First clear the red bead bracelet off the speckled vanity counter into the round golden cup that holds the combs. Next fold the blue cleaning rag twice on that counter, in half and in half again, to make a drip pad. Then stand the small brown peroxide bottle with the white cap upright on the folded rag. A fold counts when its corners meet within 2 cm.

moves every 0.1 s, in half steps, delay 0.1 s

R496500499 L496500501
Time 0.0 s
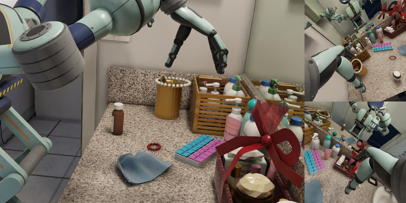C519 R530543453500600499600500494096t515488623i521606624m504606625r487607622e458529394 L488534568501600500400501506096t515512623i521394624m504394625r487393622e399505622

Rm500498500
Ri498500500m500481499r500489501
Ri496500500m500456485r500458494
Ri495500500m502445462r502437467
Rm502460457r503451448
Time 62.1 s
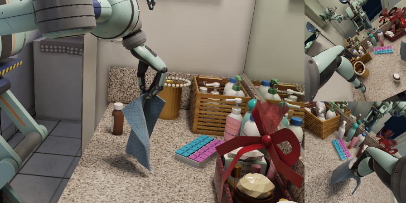C519 R507572484488599500599512495000t514538625i521551626m504551626r487547622e462512405 L488519568501600500400501506096t515512623i521394624m504394625r487393622e399490622

R484516501502500491500
R454518501500500492500
R442520503500500494500
R442520503501500496500e502508501
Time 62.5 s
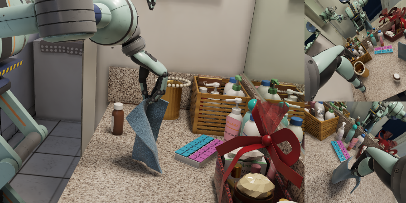C519 R503576484494600500600506495000t514538625i521551626m504551626r487547622e462513404 L488519568501600500400501506096t515512623i521394624m504394625r487393622e399490622

R442524503499500496500
R443528505498500494500
R443532505
R442532503499500496500
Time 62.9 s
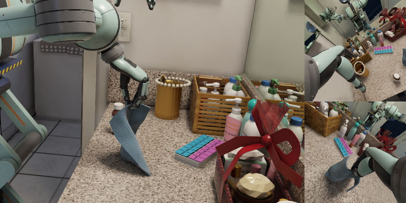C519 R491582485498600500600502495000t514538625i521551626m504552626r487547622e463514405 L488519568501600500400501506096t515512623i521394624m504394625r487393622e399490622

R444534502498500494500
R447536504500500494500
R449540503500500494500
R451542502498500494500
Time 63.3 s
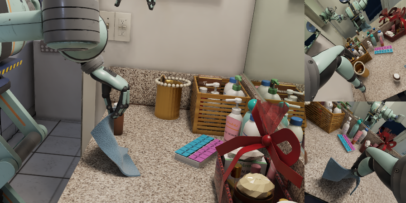C519 R479590485503600500600498495000t514538625i521551626m504552626r487547622e465519409 L488519568501600500400501506096t515512623i521394624m504394625r487393622e399490622

R452542502498500494500
R455544503500500494500
R459542502500500492500
R461542501498502492500
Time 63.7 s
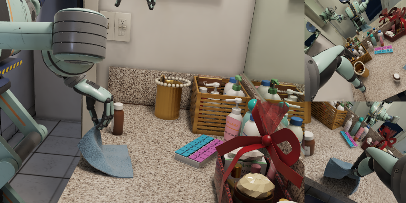C519 R470600486508600500600492495000t514538625i521551626m504552626r487547622e468527416 L488519568501600500400501506096t515512623i521394624m504394625r487393622e399490622

R463542503498500494500
R465542502500500494500
R469540501500500494500
R473538502498500494500
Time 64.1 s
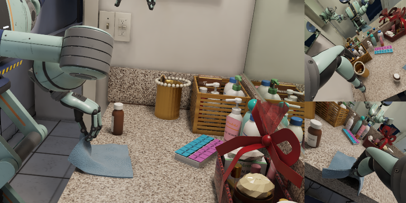C519 R463609486513599500599487495000t514538625i521551626m504552626r487547622e469536424 L488519568501600500400501506096t515512623i521394624m504394625r487393622e399490622

R477534501498500494500
R480532502
R482530501499500496500
R484528501499500496500
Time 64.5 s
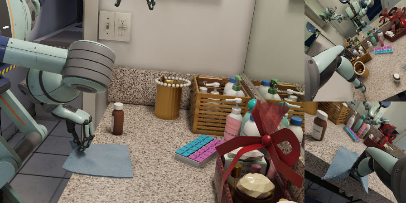C519 R459617487516599499599484495000t514538625i521551626m504552626r487547622e469543429 L488519568501600500400501506096t515512623i521394624m504394625r487393622e399490622

R487518500
hold
hold
hold
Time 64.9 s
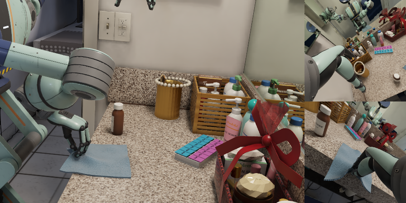C519 R457620486518598499598482495000t514538625i521551626m504552626r487547622e469546430 L488519568501600500400501506096t515512623i521394624m504394625r487393622e399490622

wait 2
R498496499
R500480494501494504500
R500460487501488510500
R499448484500484515500
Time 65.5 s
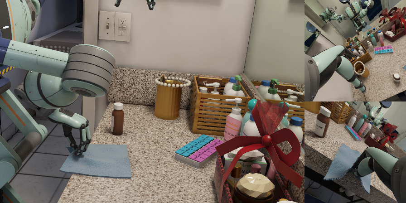C519 R457616485514599500599486500000t514538625i521551626m504552626r487547622e469540425 L488519568501600500400501506096t515512623i521394624m504394625r487393622e399490622

R503446482499482517500
R521450487499486523500
R540460494497490532500
R559474503497494539500
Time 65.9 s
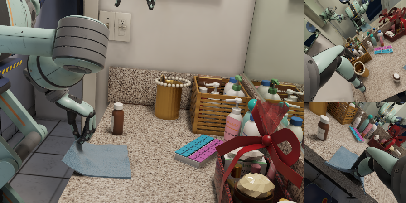C519 R462606482496600499599504511000t514538625i521551626m504551626r487547622e466524410 L488519568501600500400501506096t515512623i521394624m504394625r487393622e399490622

R567486509497498539500
R567500509498500536500
R566512509499500532500
R563520508497500530500
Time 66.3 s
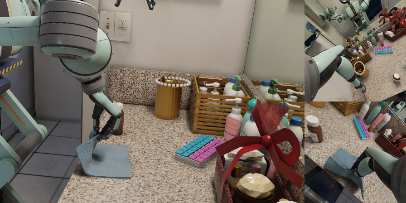C519 R476606483468595497594532511000t514538625i521551626m504551626r487547622e464520405 L488519568501600500400501506096t515512623i521394624m504394625r487393622e399490622

R557524508497500530500
R544526508497500526500
R531528505499500519500
R526530503498500515500
